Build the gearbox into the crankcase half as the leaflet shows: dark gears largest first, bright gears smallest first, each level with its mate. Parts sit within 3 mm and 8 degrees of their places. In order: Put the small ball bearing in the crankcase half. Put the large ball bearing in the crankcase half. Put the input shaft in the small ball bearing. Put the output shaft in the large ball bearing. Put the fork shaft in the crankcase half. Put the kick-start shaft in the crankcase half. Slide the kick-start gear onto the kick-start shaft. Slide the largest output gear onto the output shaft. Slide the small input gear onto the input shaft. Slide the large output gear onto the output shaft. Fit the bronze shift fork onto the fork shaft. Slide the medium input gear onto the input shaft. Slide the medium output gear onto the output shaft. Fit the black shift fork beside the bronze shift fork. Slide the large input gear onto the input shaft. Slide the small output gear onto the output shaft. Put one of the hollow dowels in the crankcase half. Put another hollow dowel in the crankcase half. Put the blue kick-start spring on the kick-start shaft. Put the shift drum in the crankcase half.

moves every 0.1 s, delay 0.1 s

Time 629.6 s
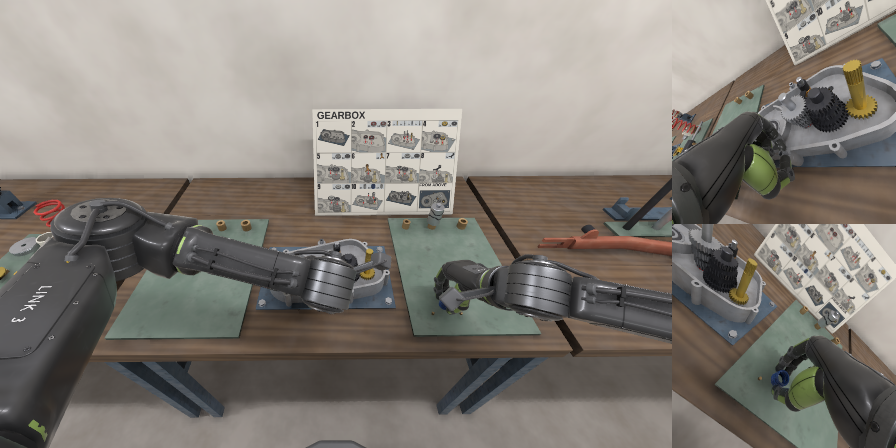C543 R558627324500600500485500599018t516530624i524563626m506563625r490543556l478542551e628564264 L489628329498600503543504410000t518465607i519445608m507456568r490458560l479459555e426566310 E500543

Lt500504500i499496500
Lt500509501i499489499m500500502r500501501l500501501
Lt500507500r500500502l500500502
Lt499503500i499494500m500500502r500500503l500500502
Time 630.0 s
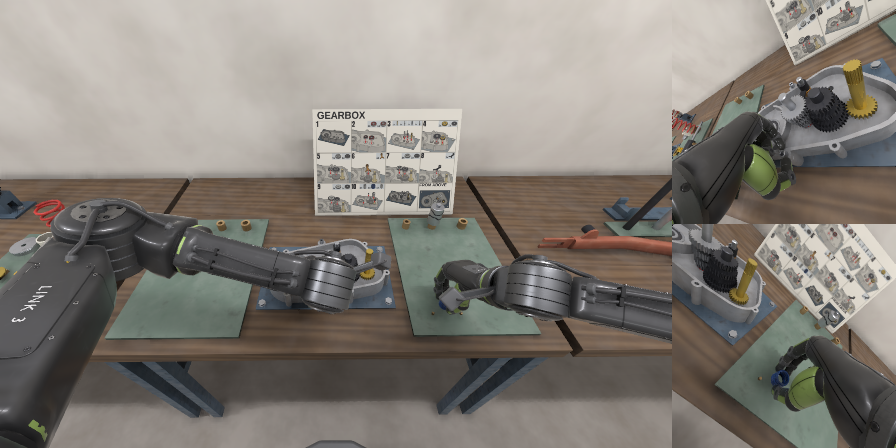C543 R558627324500600500485500599018t516530624i524563626m506563625r490543556l478542551e628564264 L489628329498600503543504410008t518471607i518439608m507456568r490459560l479460555e426566310 E500543

Lt500499499m500500504r500500502l500500502
L500498499r500500502
L500496499m500500503r500500502l500500502
L500492499e501493501
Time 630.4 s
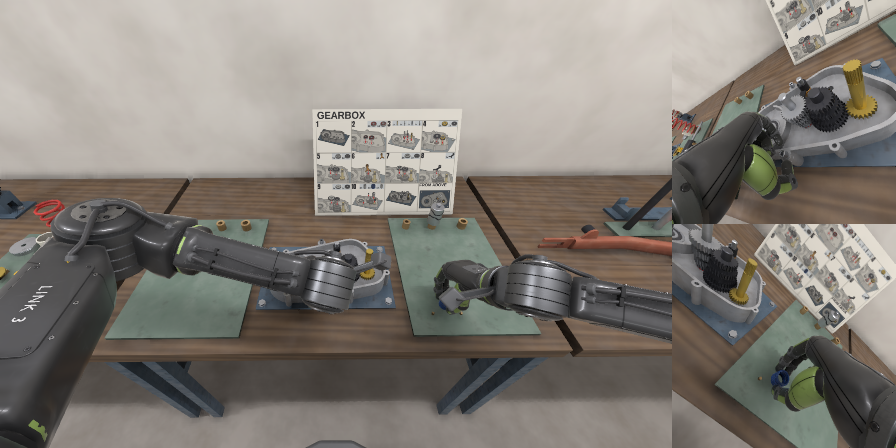C543 R558627324500600500485500599018t516530624i524563626m506563625r490543556l478542551e628564264 L489628329498600503543504410014t517473606i517433608m507456573r490459563l479460557e426566310 E500543

L500488498r500501501l500501501e501487501
L500485499r500501501l500501501e501481502
L499482499e501476502
Rt500508498i499494498m500497499 L499484498e501480501
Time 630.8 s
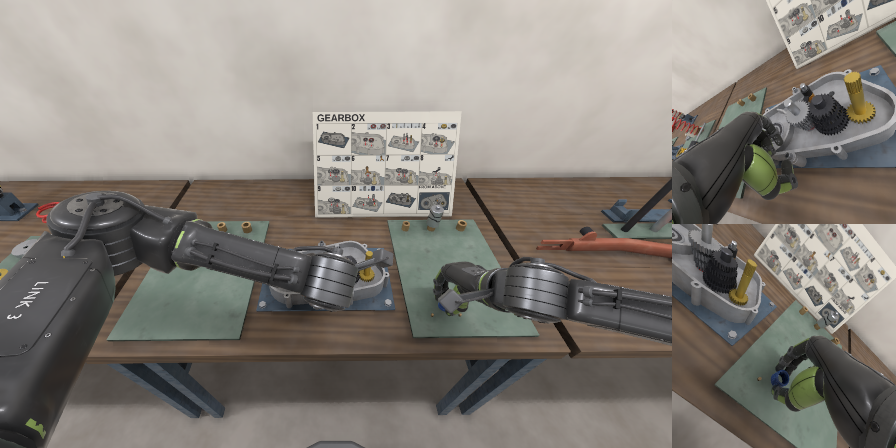C543 R556628325500600500484500599018t516530624i524563626m506563625r490543556l478542551e627564265 L488624330498600503544504410013t518473606i517433608m507456574r490459565l478461559e425561311 E500543

hold
hold
L499499500
hold
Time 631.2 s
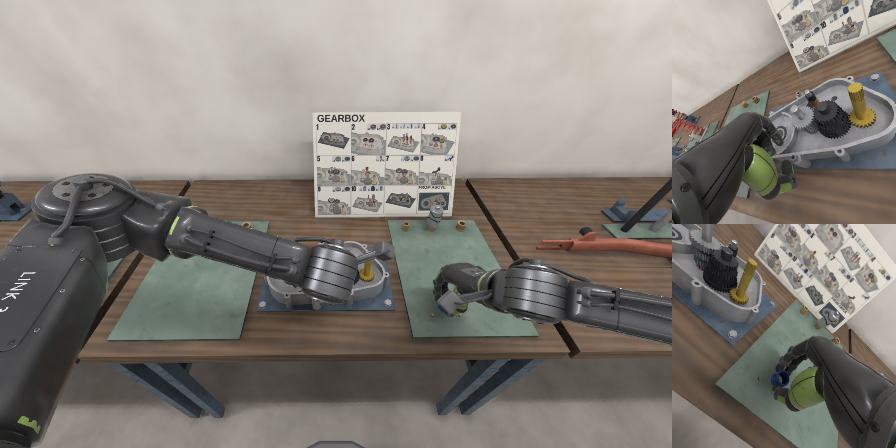C543 R556628325500600500484500599018t515530624i524563625m506563625r490543556l478542551e627564265 L488621330498600503544504410013t518473606i517433608m507456574r490460566l478461560e425557311 E500543

L499499499
hold
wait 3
L495490500500503500500
L490482501500507500500
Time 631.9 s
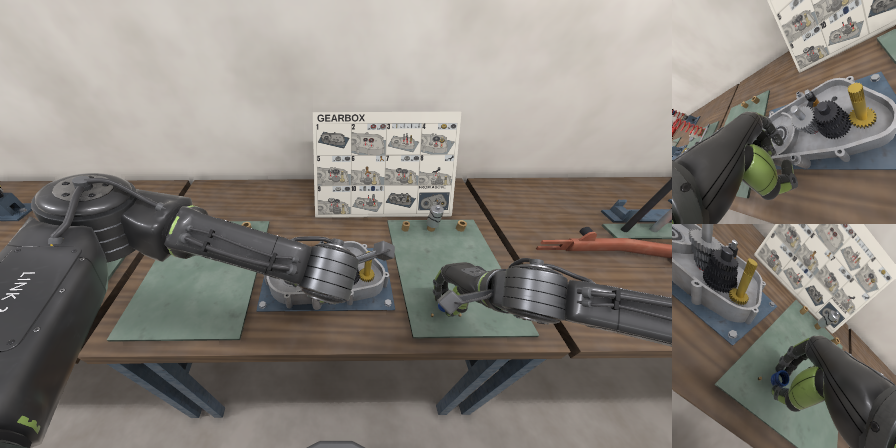C543 R556628325500600500484500599018t515530624i524563625m506563625r490543556l478542551e627564265 L488620330498600503544504410013t518473606i517433608m507456574r490460566l478461560e425557311 E500543

L484476502500511499500
L481474504500515500500
L483479507500516500500
L486487508500516500500
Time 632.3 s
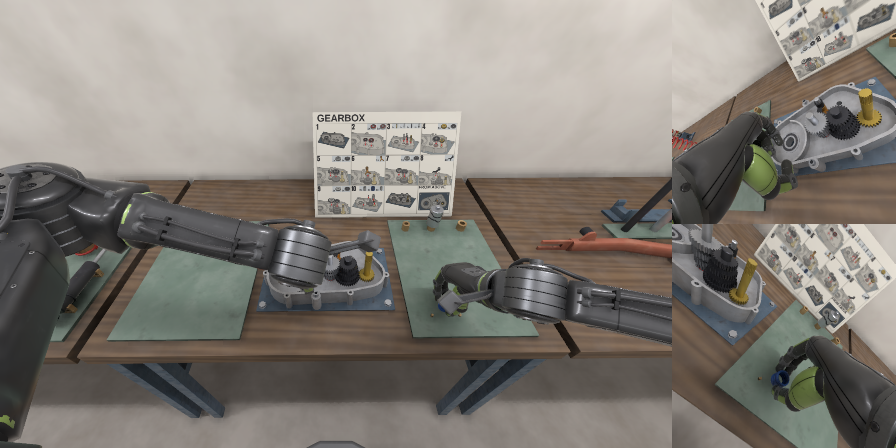C543 R556628325500600500484500599018t515530624i524563625m506563625r490543556l478542551e627564265 L482611331498600503529504404013t518473606i517433608m507456574r490460566l478461560e414550307 E500543

L486493509500516500500e472493484
L485496509500516500500
L485497509500516500500
L486497509500516500500
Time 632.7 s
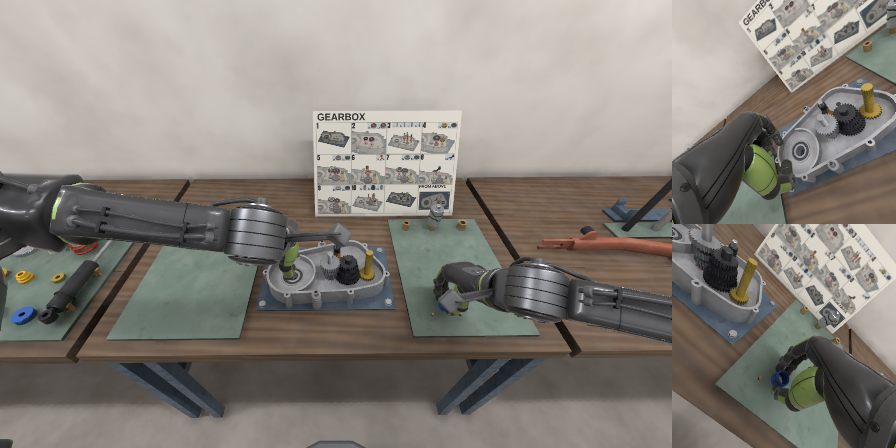C543 R556628325500600500484500599018t515530624i524563625m506563625r490543556l478542551e627563265 L476607335499600503504503400013t518473606i517433608m507456574r490460566l478461560e401546300 E500543

L486499509499516500500
L486499509499516500500
L486498509500516500500e481499484
L486498509500516500500
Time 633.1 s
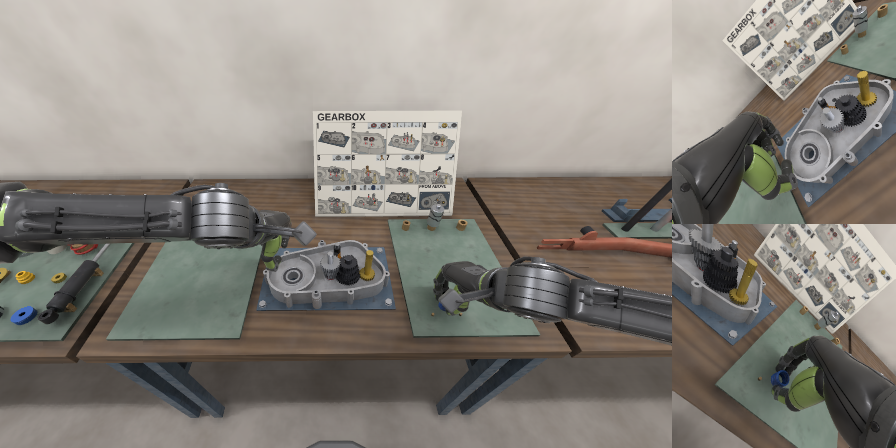C543 R556627325500600500484500599018t515530624i524563625m506563625r490543556l478542551e627563265 L470606339499600502479502402013t518473606i517433608m507456574r490460566l478461560e392547293 E500543

L487498509500516500500
L487499509500516500500
L488497510500516500500
L488497509500516500500
